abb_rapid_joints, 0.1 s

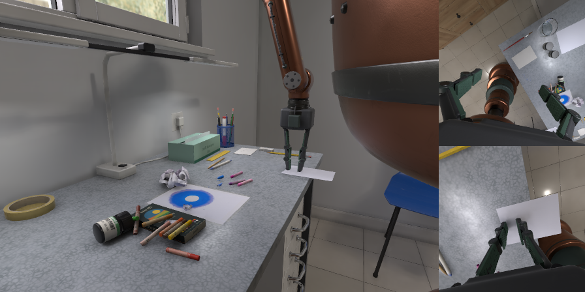R joints -34 96 -70 107 125 16 -89, -153 -632 23, 0 0 -100, -71 70 0, 25. L joints 80 35 -66 122 89 -96 102, 431 -15 366, 0 0 -100, 0 -100 0, 138. Torso joints 528. Camera 306 67 278, -27 -93 -23, -96 28 -1
T_ROB_R: MoveAbsJ [-33.8,95.8,-69.8,107.3,124.8,15.9,-89.1], vmax, fine, tool0;
T_ROB_R: g_MoveTo 24.7;
T_ROB_L: MoveAbsJ [80.5,35.1,-65.7,122.4,89.0,-96.2,102.2], vmax, fine, tool0;
T_ROB_L: g_MoveTo 138.0;
Set_torso [527.8];

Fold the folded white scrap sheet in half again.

T_ROB_R: MoveAbsJ [-35.5,98.1,-69.4,109.8,123.2,17.9,-87.4], vmax, fine, tool0;
T_ROB_R: g_MoveTo 24.9;
T_ROB_L: MoveAbsJ [80.4,35.2,-65.7,122.4,89.0,-96.2,102.2], vmax, fine, tool0;
